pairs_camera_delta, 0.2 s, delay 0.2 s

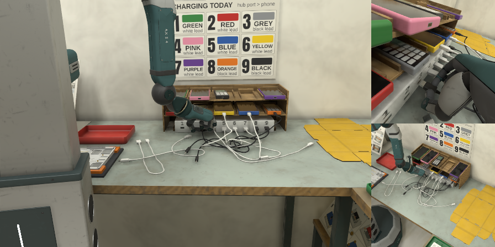R 62 31 1101, 8 72 69, 99 -12 0, 3, tips 19 33 107, 18 59 108, 7 45 63. Base. Camera 1178, -3 -96 -29

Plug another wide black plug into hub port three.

position x=+1 y=-2 z=+10 rotation rx=-0.4 ry=-0.8 rz=-0.6 grip=-3 thumb thumb_x=+1 thumb_y=+21 thumb_z=-13 index index_x=+4 index_y=-18 index_z=-12 middle middle_x=+0 middle_y=+0 middle_z=+0 | base forward=+0 left=+0 turn_left=+0.0
